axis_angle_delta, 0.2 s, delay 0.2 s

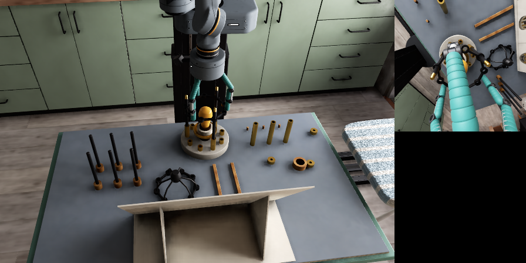R 437 -2 168, -1 0 -100, 92 38 -1, 120. Base. Camera 1279 -61 863, -72 3 -69, 3 100 1

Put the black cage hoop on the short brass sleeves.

position: 0.1 0.0 -6.5; rotation: 0.31 -0.95 -0.05 0.3; gripper: 11.5
